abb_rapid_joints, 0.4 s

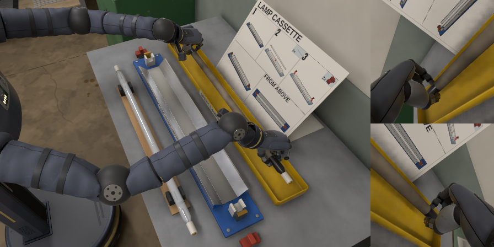R joints 62 28 -30 51 20 -58 -2, 779 -416 63, 16 -35 -92, 99 4 16, 9, tips 15 29 124, 15 62 126, 7 44 63, -10 42 57, -22 42 51. L joints 74 11 -69 58 20 -77 43, 756 130 63, 13 36 -92, -99 -4 -16, 8, tips 15 -32 124, 15 -65 125, 7 -45 63, -10 -42 56, -22 -42 51. Torso joints 655. Base. Camera 386 -701 779, 23 56 -79, 92 -38 -1
T_ROB_R: MoveAbsJ [61.8,27.8,-29.9,51.2,20.5,-58.2,-1.5], vmax, fine, tool0;
T_ROB_R: g_MoveTo 8.7;
T_ROB_R: Set_thumb [15.0,29.4,124.0];
T_ROB_R: Set_index [15.2,62.2,125.6];
T_ROB_R: Set_middle [6.8,44.0,62.7];
T_ROB_R: Set_ring [-10.4,42.1,56.6];
T_ROB_R: Set_little [-21.8,41.5,51.4];
T_ROB_L: MoveAbsJ [73.6,10.5,-69.2,57.7,20.2,-76.5,43.2], vmax, fine, tool0;
T_ROB_L: g_MoveTo 8.2;
T_ROB_L: Set_thumb [15.1,-31.6,124.4];
T_ROB_L: Set_index [15.0,-64.6,125.2];
T_ROB_L: Set_middle [6.9,-45.0,62.6];
T_ROB_L: Set_ring [-10.4,-42.1,55.9];
T_ROB_L: Set_little [-22.1,-41.9,50.8];
Set_torso [654.9];
Set_base [0.0,0.0,0.0];

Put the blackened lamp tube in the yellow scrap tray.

T_ROB_R: MoveAbsJ [60.0,27.3,-29.9,49.8,19.7,-55.3,-0.9], vmax, fine, tool0;
T_ROB_R: g_MoveTo 0.0;
T_ROB_R: Set_thumb [16.7,46.5,118.6];
T_ROB_R: Set_index [17.9,45.0,119.3];
T_ROB_R: Set_middle [6.7,44.0,63.5];
T_ROB_R: Set_ring [-10.0,41.6,57.0];
T_ROB_R: Set_little [-21.2,40.9,51.4];
T_ROB_L: MoveAbsJ [71.6,10.0,-69.6,56.3,18.6,-74.3,44.4], vmax, fine, tool0;
T_ROB_L: g_MoveTo 0.0;
T_ROB_L: Set_thumb [16.4,-48.5,119.2];
T_ROB_L: Set_index [17.4,-49.0,120.3];
T_ROB_L: Set_middle [6.9,-45.0,62.5];
T_ROB_L: Set_ring [-10.6,-42.3,55.8];
T_ROB_L: Set_little [-21.7,-41.9,50.6];
